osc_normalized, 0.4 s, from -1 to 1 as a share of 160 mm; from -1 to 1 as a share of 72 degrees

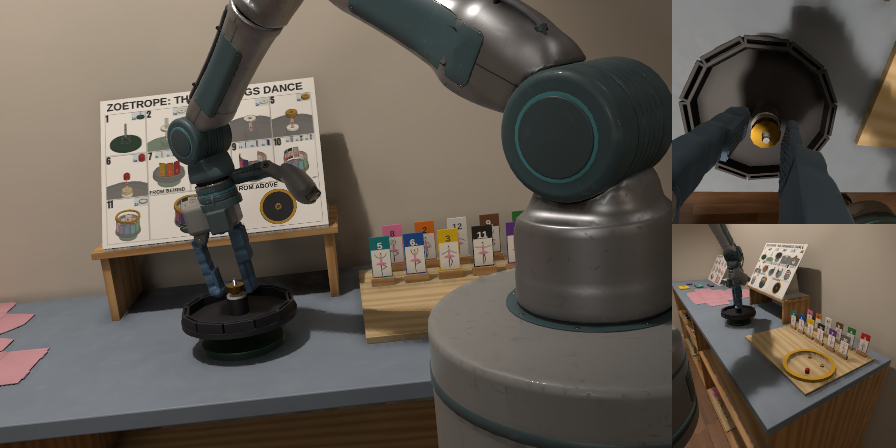R 484 424 844, -2 -16 -99, -8 -98 16, 38. Base. Camera -696 223 1213, 97 4 -23, 1 -99 -11

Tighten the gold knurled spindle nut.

[0.009, 0.021, -0.005, -0.002, 0.006, 0.073, 0.47, 0.000, 0.000, 0.000]
